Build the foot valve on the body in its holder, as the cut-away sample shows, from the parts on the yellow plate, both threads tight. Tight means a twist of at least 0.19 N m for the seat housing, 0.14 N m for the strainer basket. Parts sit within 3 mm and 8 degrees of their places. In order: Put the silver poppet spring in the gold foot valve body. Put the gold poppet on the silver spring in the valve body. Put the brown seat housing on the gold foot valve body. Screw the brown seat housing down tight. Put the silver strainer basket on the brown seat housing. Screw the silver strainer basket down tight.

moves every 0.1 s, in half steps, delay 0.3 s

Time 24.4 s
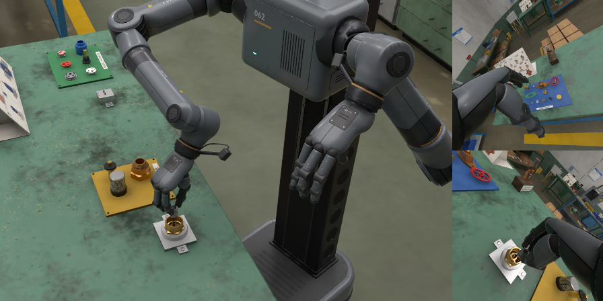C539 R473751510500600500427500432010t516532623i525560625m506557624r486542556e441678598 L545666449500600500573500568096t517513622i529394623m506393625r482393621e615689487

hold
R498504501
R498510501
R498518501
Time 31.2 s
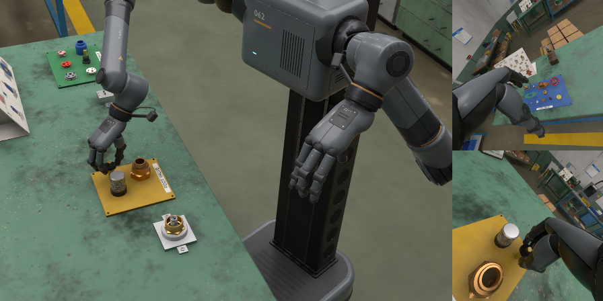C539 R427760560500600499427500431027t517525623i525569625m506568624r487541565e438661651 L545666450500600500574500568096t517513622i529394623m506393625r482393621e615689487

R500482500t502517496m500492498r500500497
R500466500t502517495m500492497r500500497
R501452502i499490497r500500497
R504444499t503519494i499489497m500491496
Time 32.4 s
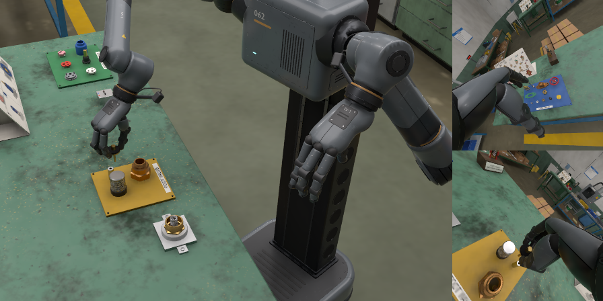C539 R434741552500600499427500431025t517526623i525568625m506567624r487542557e437655649 L545666450500600500574500568096t517513622i529394623m506393625r482393621e615689487

R583492413
R582492416
R580490416
R576488418
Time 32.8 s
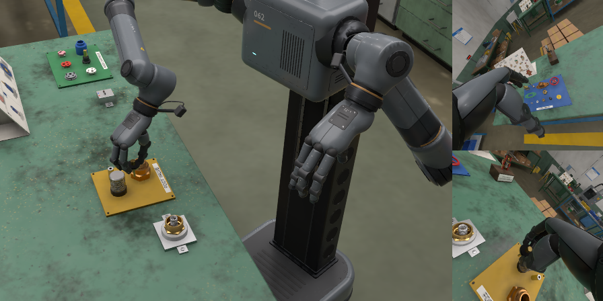C539 R451740534500600500427500431025t517526623i525568625m506567624r486542557e433662629 L545666450500600500573500568096t517513622i529394623m506393625r482393621e615689486

R574488425500500500500
R560496440
R543504457
R521512478
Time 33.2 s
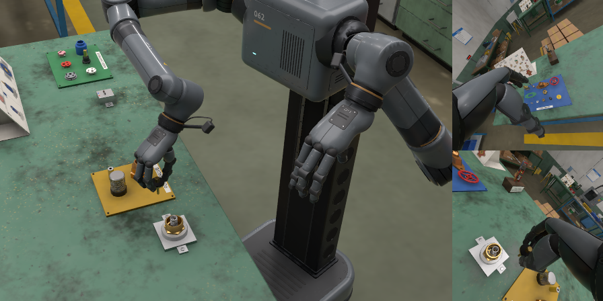C539 R467738517500600500427500432025t517526623i525568625m506567624r486542557e436667606 L545666449500600500573500568096t517513622i529394623m506393625r482393621e615689486

R507514493
R500510500
R500504500
R500502500
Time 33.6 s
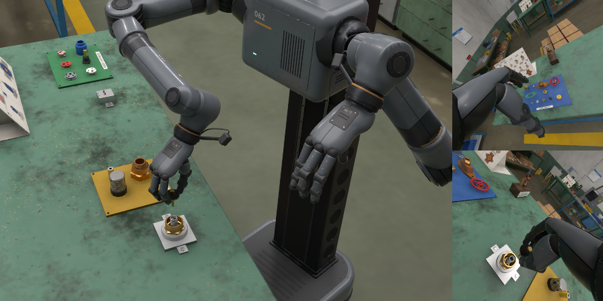C539 R473740510500600500427500432025t517526623i525568625m506567624r486542557e439670598 L545666449500600500573500568096t517513622i529394623m506393625r482393621e615689486

hold
hold
hold
R500504500
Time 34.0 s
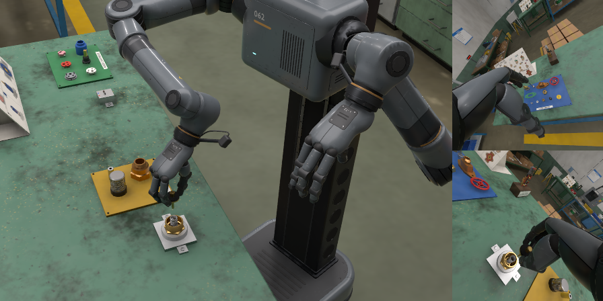C539 R473741510500600500427500432025t517526623i525568625m506567624r486542557e439670598 L545666450500600500574500568096t517513622i529394623m506393625r482393621e615689486

R500512500
R502524499
R502534499
R500538500
R500534503
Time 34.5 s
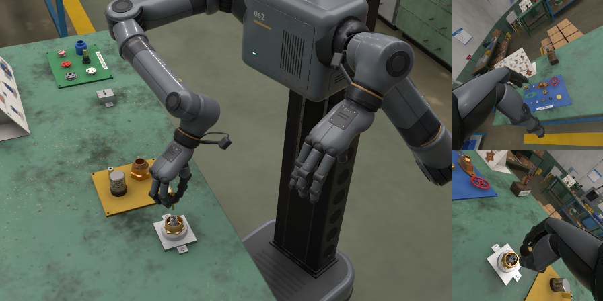C539 R473744510500600500427500431025t517526623i525568625m506567624r486542557e440671598 L545666450500600500574500568096t517513622i529394623m506393625r482393621e615689486

R500526500
R500520500
R500514500
R500510503
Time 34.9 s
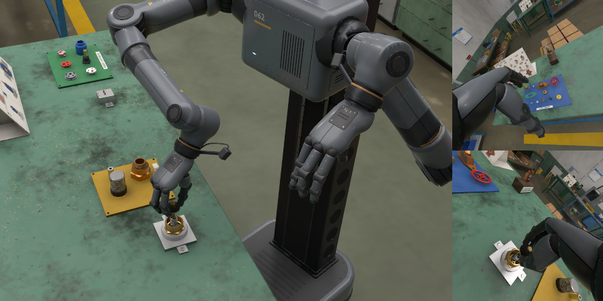C539 R473751510500600500427500432025t517526623i525568625m506567624r486542557e441675597 L545666450500600500574500568096t517513622i529394623m506393625r482393621e615689486

R498506501
R500506500
hold
hold
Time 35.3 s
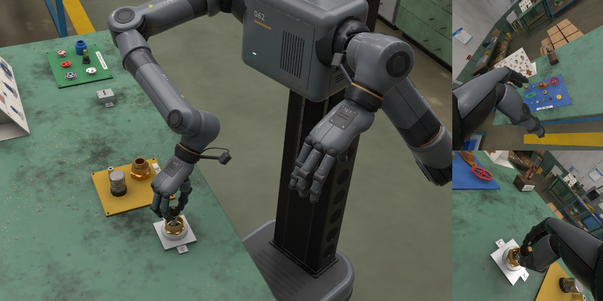C539 R473753510500600500427500431025t517526623i525568625m506567624r486542557e441676597 L545666450500600500574500568096t517513622i529394623m506393625r482393621e615689486

hold
R500502500
R500506503
R500512503t504522493i499487496
R500514503
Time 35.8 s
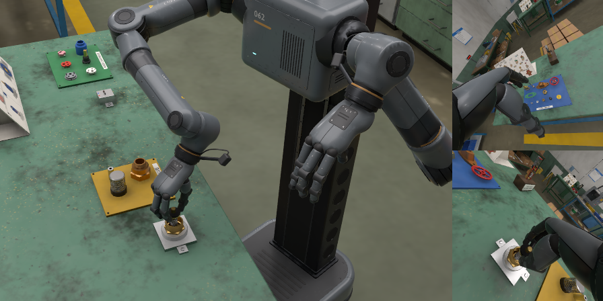C539 R473754510500600500427500431025t517526623i525568625m506567624r486542557e441676597 L545666450500600500574500568096t517513622i529394623m506393625r482393621e615689486

R500512500
R500508500
hold
hold
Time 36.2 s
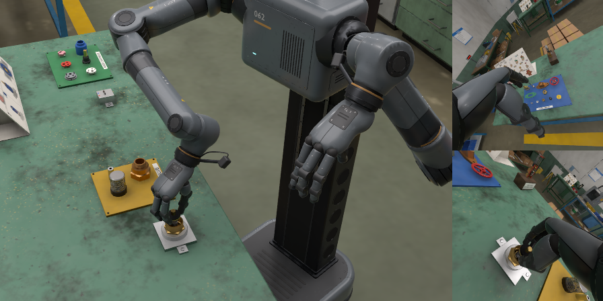C539 R473757510500600500427500432025t518526623i525568624m506567624r486542557e442678597 L545666450500600500574500568096t517513622i529394623m506393625r482393621e615689486

hold
R500500500500502500500t501512497i499494498m500495498
R500500500500504500500t500499500i500499500m500499500
R500500500500504500500i500501500m500501500
R501498502500504500500t500499500i500502500m500502500
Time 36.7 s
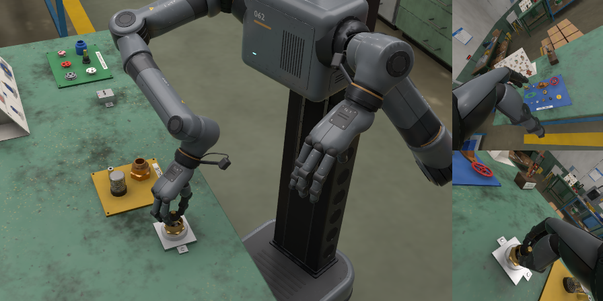C539 R473757510500600500427500432026t518526623i525568624m506567624r486542557e442678596 L545666450500600500574500568096t517513622i529394623m506393625r482393621e615689486

R501498502500506500500t500499500i500502500m500503500
R500494500500506500500t500498500i500503500m500503500
R500482500t500492500i501508500m500508500r500499504
R501468502t500487500i501513500m500513500r500499505
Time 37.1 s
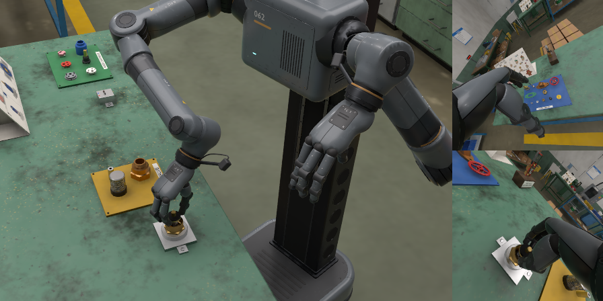C539 R474757511500600500424500435031t517523623i526571624m506570624r486542557e442678596 L545666450500600500574500568096t517513622i529394623m506393625r482393621e615689486

R496458508500502500500t500483500i502516500m500517500r500499505
R491456519500504500500i501511500r500499505
R484470536500508500500r500499505
R476486552500510500500
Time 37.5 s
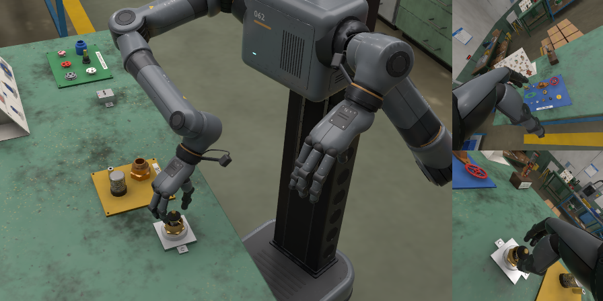C539 R473751511500600499423500436056t517511624i527583625m506583624r487541561e441675596 L545666449500600500574500568096t517513622i529394623m506393625r482393621e615689486

R464496573500512500500m500500501
R455500589502514499500e477486581
R453502595502516499500e480484588
R451502597500516500500e487482591
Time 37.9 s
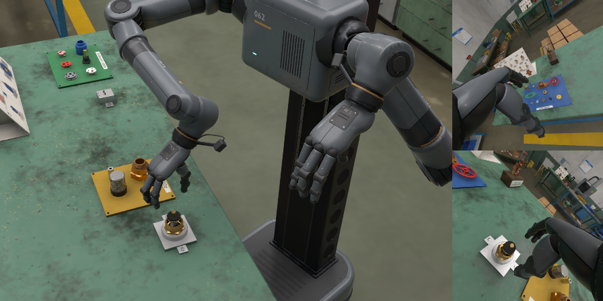C539 R468747522500600499419499441069t517504623i527589625m506590624r487540566e437671606 L545667449500600500574500568096t517513622i529394623m506393625r482393621e615689487

R453500595501516502500
R455500594503516500500
R456502593502514499500
R458504589500514500500
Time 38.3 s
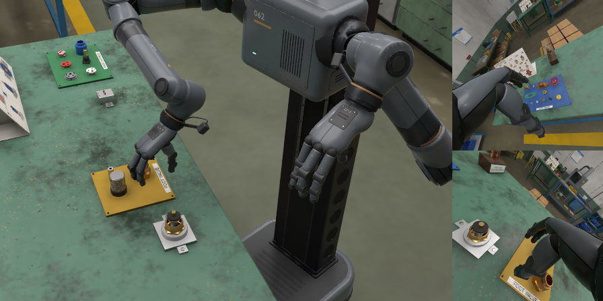C539 R458747543500600499413499451069t517504623i527589625m506589625r487540566e434667626 L545666450500600500574500568096t517513622i529394623m506393625r482393621e615689487

R465506572501510502500
R475508550
R484510526502502499500
R493512510
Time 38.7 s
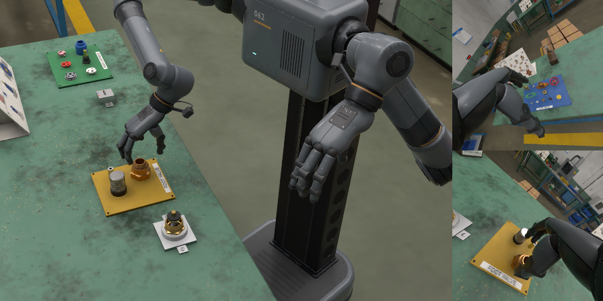C539 R449748561500600499408499460069t517504623i527589625m506589625r487540566e436661644 L545666450500600500574500568096t517513622i529394623m506393625r482393621e615689487

R496508505
R498504501
hold
hold
